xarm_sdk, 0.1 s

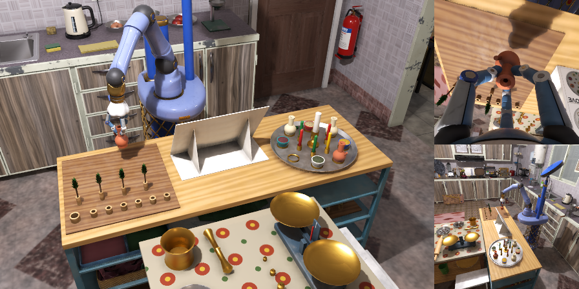R 419 -299 177, 0 -6 -100, 30 95 -6, 18, tips 0 -18 146, 15 9 146, -14 9 146. Base. Camera 1942 -382 1176, -76 26 -59, 33 95 0
arm.set_servo_cartesian([419.5, -298.8, 177.0, -176.4, 1.0, 162.5])
arm.set_gripper_position(108)
arm.move_thumb(0.0, -17.5, 146.3)
arm.move_index(14.6, 8.8, 146.3)
arm.move_middle(-14.2, 8.5, 145.9)
base.move(0.0, 0.0, 0.0)

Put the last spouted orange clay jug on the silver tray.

arm.set_servo_cartesian([419.4, -297.9, 177.7, -176.3, 1.0, 162.5])
arm.set_gripper_position(18)
arm.move_thumb(0.0, -5.1, 140.1)
arm.move_index(-0.6, -1.3, 137.2)
arm.move_middle(-0.1, -0.4, 137.8)
base.move(0.0, 26.5, 0.1)
